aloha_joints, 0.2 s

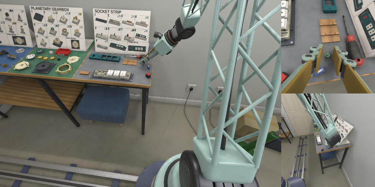R joints 22 34 121 -103 -39 -140, 760 -76 44, 42 49 -77, 76 -65 0, 28. Torso joints 18. Base. Camera 53 186 590, 61 -20 -77, -32 -95 0
[0.388, 0.585, 2.120, -1.796, -0.676, -2.443, 0.16, 0.018, 0.000, 0.000, 0.000]

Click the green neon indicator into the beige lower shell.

[0.387, 0.592, 2.123, -1.782, -0.671, -2.460, 0.16, 0.018, 0.000, 0.000, 0.000]
